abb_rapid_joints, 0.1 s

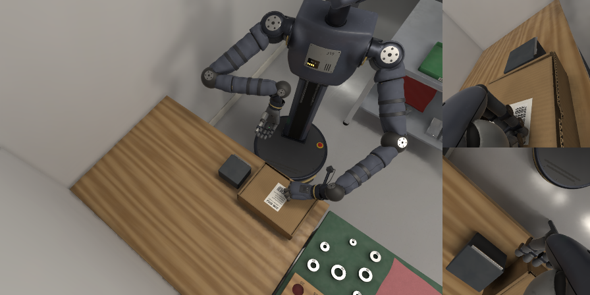R joints 61 39 -90 140 31 -105 -75, 406 -151 211, 91 -18 -38, -37 7 -93, 90, tips 15 -6 125, 21 99 126, 4 99 126, -13 100 121, -28 100 105. L joints 53 30 -66 67 106 -54 -69, 576 72 97, 3 -23 -97, -12 97 -23, 0, tips 14 -46 122, 22 -52 126, 4 -50 125, -12 -51 122, -28 -52 109. Torso joints 815. Base. Camera 1051 4 1386, -39 -21 -89, -39 92 -5
T_ROB_R: MoveAbsJ [60.6,38.7,-90.1,139.5,31.2,-105.2,-74.9], vmax, fine, tool0;
T_ROB_R: g_MoveTo 90.4;
T_ROB_R: Set_thumb [14.7,-6.1,124.6];
T_ROB_R: Set_index [21.3,99.5,125.6];
T_ROB_R: Set_middle [3.6,99.1,125.6];
T_ROB_R: Set_ring [-12.8,99.6,121.3];
T_ROB_R: Set_little [-28.1,99.9,104.8];
T_ROB_L: MoveAbsJ [52.6,29.5,-65.9,67.2,105.7,-53.8,-69.2], vmax, fine, tool0;
T_ROB_L: g_MoveTo 0.0;
T_ROB_L: Set_thumb [14.5,-45.7,122.3];
T_ROB_L: Set_index [21.5,-51.8,125.9];
T_ROB_L: Set_middle [4.3,-49.6,124.7];
T_ROB_L: Set_ring [-12.4,-50.8,121.6];
T_ROB_L: Set_little [-27.6,-52.3,109.4];
Set_torso [814.7];
Set_base [0.0,0.0,0.0];

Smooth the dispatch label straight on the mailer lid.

T_ROB_R: g_MoveTo 90.2;
T_ROB_R: Set_thumb [14.9,-6.3,124.2];
T_ROB_R: Set_index [21.2,99.4,125.6];
T_ROB_R: Set_middle [3.7,99.3,125.6];
T_ROB_R: Set_ring [-12.8,99.8,121.3];
T_ROB_R: Set_little [-28.2,100.0,104.9];
T_ROB_L: MoveAbsJ [52.8,30.0,-66.0,68.1,105.4,-54.0,-68.3], vmax, fine, tool0;
T_ROB_L: Set_thumb [16.8,-57.2,117.6];
T_ROB_L: Set_index [20.1,-41.1,121.5];
T_ROB_L: Set_middle [4.6,-45.5,122.7];
T_ROB_L: Set_ring [-12.5,-51.2,121.6];
T_ROB_L: Set_little [-27.4,-53.1,109.4];
